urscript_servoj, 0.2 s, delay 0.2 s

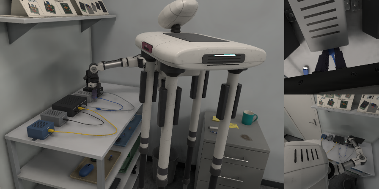R joints 1 99 -100 89 99 -81 28, 656 381 44, 0 0 -100, 85 -53 0, 15. Torso joints 592. Base. Camera -950 537 686, 89 -29 -36, -30 -95 4
servoj([0.0156, 1.7223, -1.7420, 1.5476, 1.7252, -1.4082, 0.4970])
rq_move(221)
set_torso([0.592])
set_base([0.000, 0.000, 0.0000])

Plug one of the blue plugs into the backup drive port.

servoj([0.0134, 1.7215, -1.7417, 1.5433, 1.7250, -1.4091, 0.4952])
rq_move(186)
set_base([0.000, 0.000, -0.0001])
